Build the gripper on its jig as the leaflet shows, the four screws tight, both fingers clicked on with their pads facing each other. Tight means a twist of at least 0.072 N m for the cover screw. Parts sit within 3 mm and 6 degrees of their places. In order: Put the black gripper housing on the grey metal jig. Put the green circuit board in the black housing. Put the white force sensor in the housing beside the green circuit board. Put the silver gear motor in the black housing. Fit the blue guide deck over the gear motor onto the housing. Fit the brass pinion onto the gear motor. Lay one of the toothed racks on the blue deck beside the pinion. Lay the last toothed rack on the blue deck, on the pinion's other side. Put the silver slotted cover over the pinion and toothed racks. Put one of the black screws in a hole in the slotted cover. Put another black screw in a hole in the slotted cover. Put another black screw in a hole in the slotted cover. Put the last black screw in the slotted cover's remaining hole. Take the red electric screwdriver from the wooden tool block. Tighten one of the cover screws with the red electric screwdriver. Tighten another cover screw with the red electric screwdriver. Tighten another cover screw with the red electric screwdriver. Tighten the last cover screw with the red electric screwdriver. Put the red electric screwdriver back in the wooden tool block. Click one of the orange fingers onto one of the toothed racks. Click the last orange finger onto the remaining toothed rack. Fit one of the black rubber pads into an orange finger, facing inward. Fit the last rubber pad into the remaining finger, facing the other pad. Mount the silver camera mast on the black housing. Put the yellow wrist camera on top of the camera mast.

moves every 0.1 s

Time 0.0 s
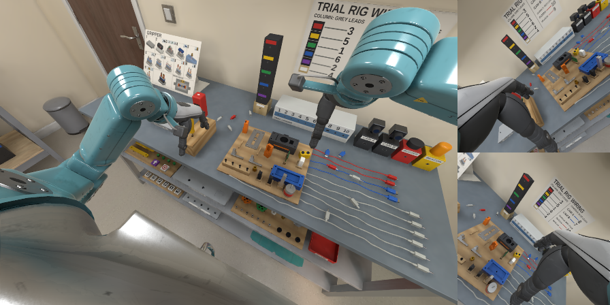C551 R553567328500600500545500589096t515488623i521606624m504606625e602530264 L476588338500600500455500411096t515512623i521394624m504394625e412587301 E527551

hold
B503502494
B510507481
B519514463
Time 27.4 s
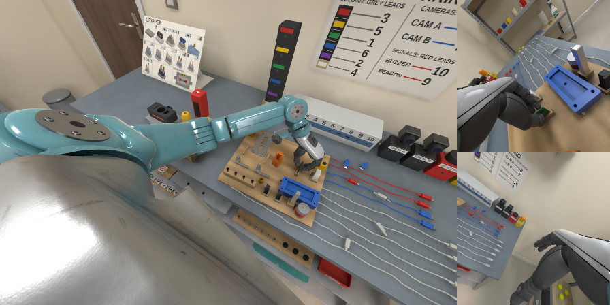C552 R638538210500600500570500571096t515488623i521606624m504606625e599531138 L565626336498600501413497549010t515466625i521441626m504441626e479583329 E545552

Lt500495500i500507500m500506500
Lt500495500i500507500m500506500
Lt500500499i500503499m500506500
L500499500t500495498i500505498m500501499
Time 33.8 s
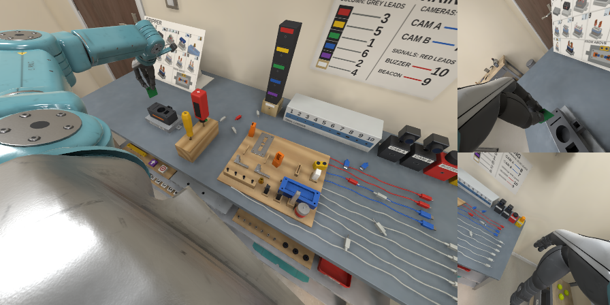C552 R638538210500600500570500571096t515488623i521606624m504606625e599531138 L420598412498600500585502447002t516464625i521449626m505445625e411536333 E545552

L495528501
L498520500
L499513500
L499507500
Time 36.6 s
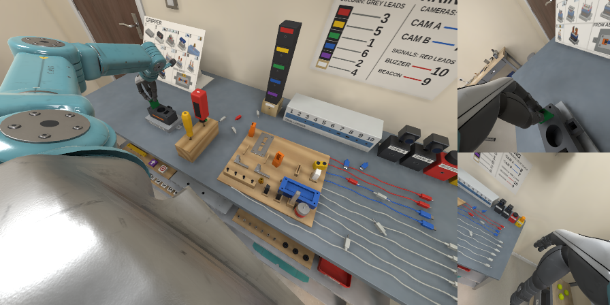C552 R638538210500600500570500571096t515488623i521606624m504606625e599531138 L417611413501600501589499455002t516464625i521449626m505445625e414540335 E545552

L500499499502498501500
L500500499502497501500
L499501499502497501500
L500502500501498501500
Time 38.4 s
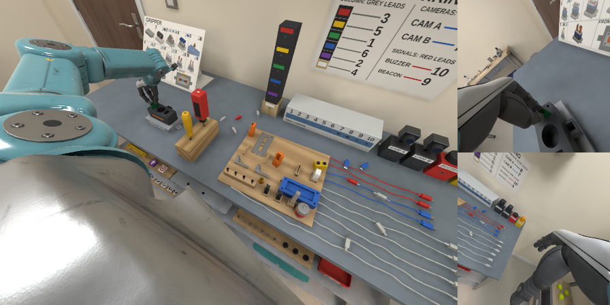C552 R638538210500600500570500571096t515488623i521606624m504606625e599531138 L417615413499600504591502459002t516464625i521449626m505445625e415541336 E545552

L500505500
L500505500
L500505500
L500505500
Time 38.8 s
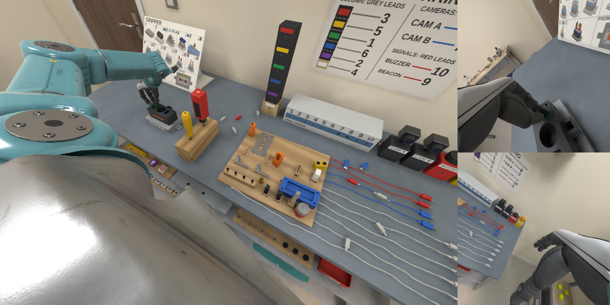C552 R638538210500600500570500571096t515488623i521606624m504606625e599531138 L417617413499600504591502458002t516464625i522449626m505445625e416542336 E545552

L500505500
L500505500
L500504500
hold
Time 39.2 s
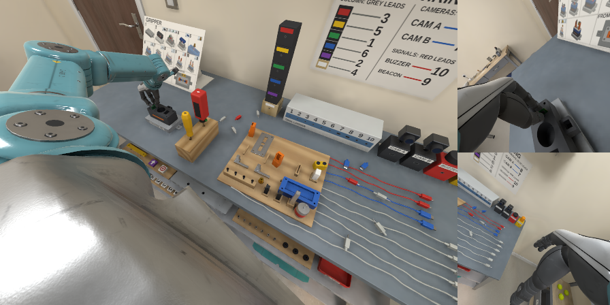C552 R638538210500600500570500571096t515488623i521606624m504606625e599531138 L417619413499600504591502458002t516464625i522449626m505445625e416542337 E545552

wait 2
Lt501494498i500501499m500501499
Lt499500500i500499500m500501500
Lt500501500m500499500
Lt500501500i500498501m500498500
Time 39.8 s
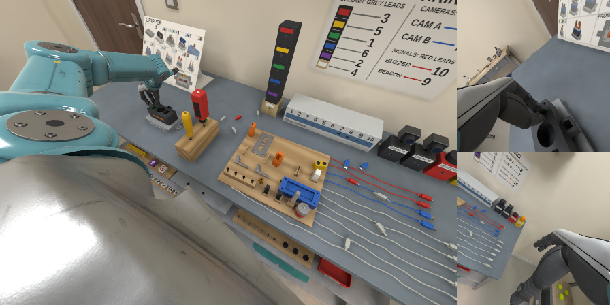C552 R638538210500600500570500571096t515488623i521606624m504606625e599531138 L417619413499600504591502459004t515466625i521449626m504445625e416542337 E545552

Lt501501500i500496501m500497500
Lt501502499i500493501m500496500
Lt500508499i500489499m500492500
Lt500514499i500480499m500488500
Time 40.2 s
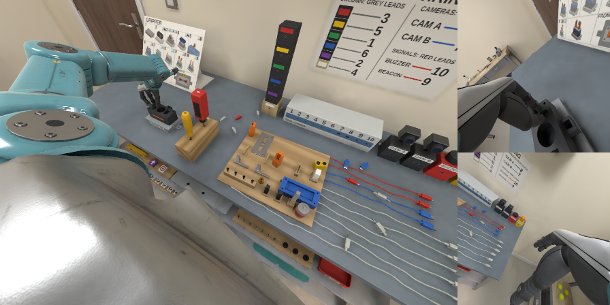C552 R638538210500600500570500571096t515488623i521606624m504606625e599531138 L417619413499600504591502458011t516469624i521445627m504440625e417542337 E545552

Lt500509500i500484500m500491500
Lt500502500i500491499
hold
Li500501499
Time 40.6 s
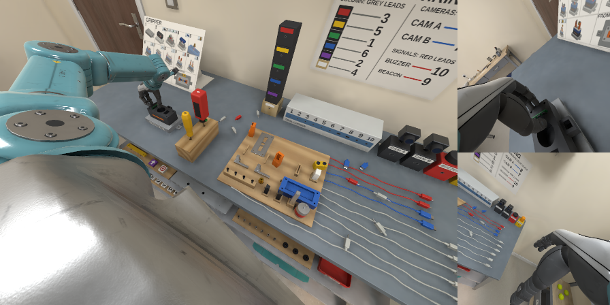C552 R638538210500600500570500571096t515488623i521606624m504606625e599531138 L417619413499600504591502458030t516476624i521431625m504432625e417542337 E545552

L500494500
L500484500
L501472499500502500500
L504463498500508500500
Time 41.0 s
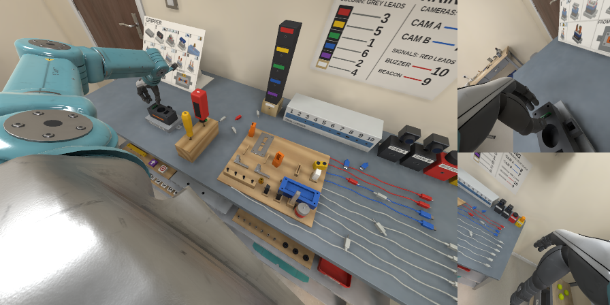C552 R638538210500600500570500571096t515488623i521606624m504606625e599531138 L417613412499600504590502458029t516475624i521431625m504432625e414540335 E545552

L507458496500513500500
L511457494500517500500
L517459491499519500500
L522462489499520500500e483492485
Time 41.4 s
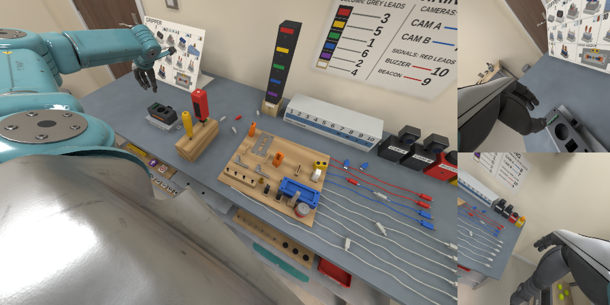C552 R638538210500600500570500571096t515488623i521606624m504606625e599531138 L422595410500600504578502438029t515475624i521431625m504432625e406534329 E545552

L526466487499520500500e486496487
L529471485500520500500
L532475482500519499500
L535479481499519499500
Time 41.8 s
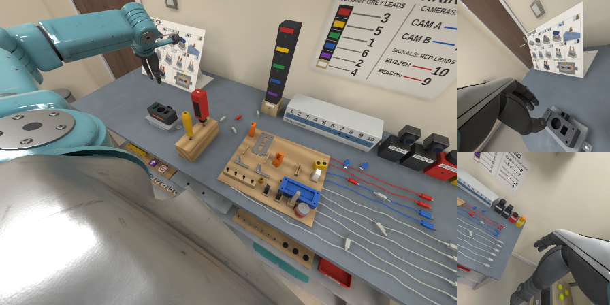C552 R638538210500600500570500571096t515488623i521606624m504606625e599531138 L434582403501600504557503418029t515475624i521431625m504432625e401532324 E545552

L538483481499520500500
L539486480499520500500
L539488480499519500500
L539491479499519500500
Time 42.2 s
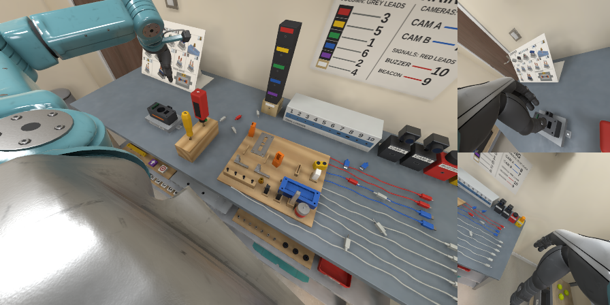C552 R638538210500600500570500571096t515488623i521606624m504606625e599531138 L451575395502600503531502405029t515475624i521431625m504432625e401531323 E545552

L540494479499520500500
L540496479500520499500
L541497479500519499500
L541498479499519500500
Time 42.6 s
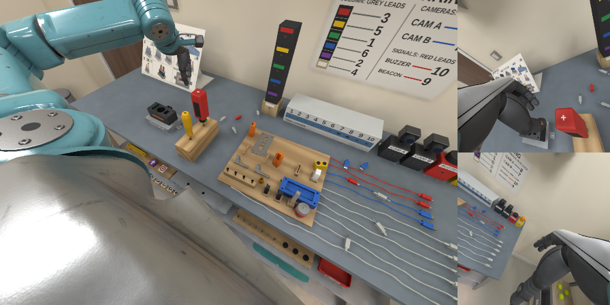C552 R638538210500600500570500571096t515488623i521606624m504606625e599531138 L468573386502600502503502400029t515475624i521431625m504432625e403531325 E545552

L540499479499520500500
L540500479499520500500
L540501479500520500500
L541501479500520500500
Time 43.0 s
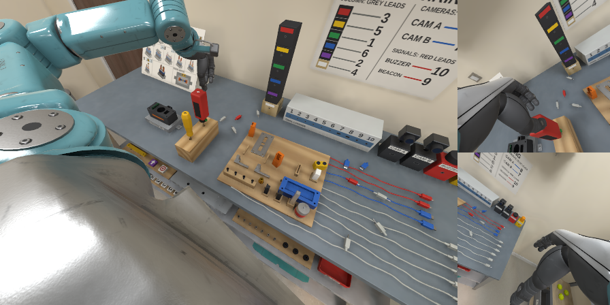C552 R638538210500600500570500571096t515488623i521606624m504606625e599531138 L485573377502600501474501404029t516475624i521431625m504432625e408533330 E545552

L541501479500519500500
L540502479499519500500
L540503479499520500500
L540503479500520500500e522503515
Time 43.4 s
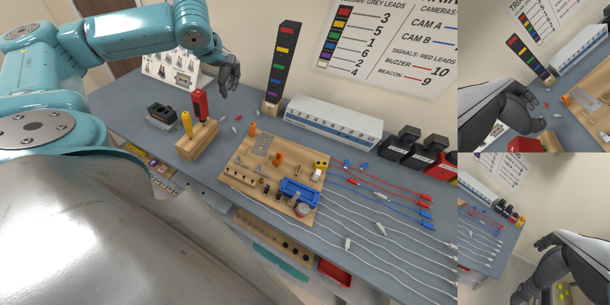C552 R638538210500600500570500571096t515488623i521606624m504606625e599531138 L502574368501600500447501415029t515475624i521431625m504432625e416535337 E545552

L541503479500519500500e523502515
L540504479500519500500e525502514
L540505479500520500500
L540506479500520500500
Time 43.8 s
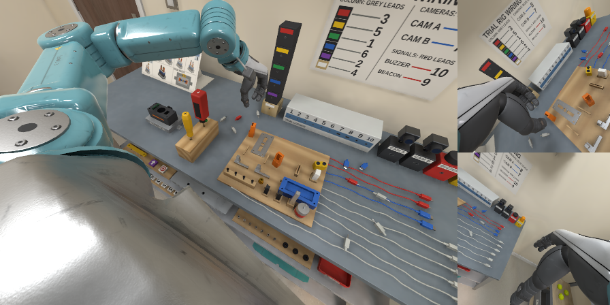C552 R638539210500600500570500571096t515488623i521606624m504606625e599531137 L520576359501600500425501434029t516475624i521431625m504432625e428537343 E545552

L540507479500520499500
L540508479500519499500
L540509479500519500500e534506509
L539510479500520500500e534503508
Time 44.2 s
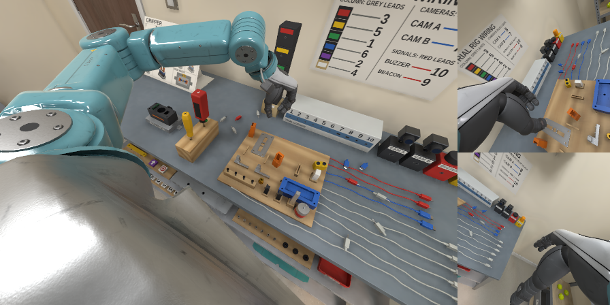C552 R638539210500600500570500571096t515488623i521606624m504606625e599531137 L537579350501600500409501458029t515475624i521431625m504432625e442540348 E545552

L539512479500520500500e536507505
L538514480500519500500e536509503
L537516480500519500500
L537518481500520500500
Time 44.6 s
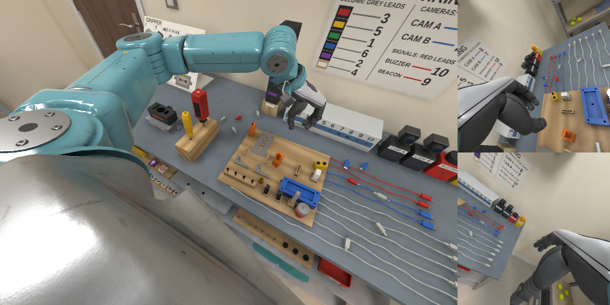C552 R638538210500600500570500571096t515488623i521606624m504606625e599531138 L553585342500600499401500486029t515475624i521431625m504432625e457543350 E545552

L536521481500520499500
L534525482500519499500
L531528483500519499500
L528531485500519500500
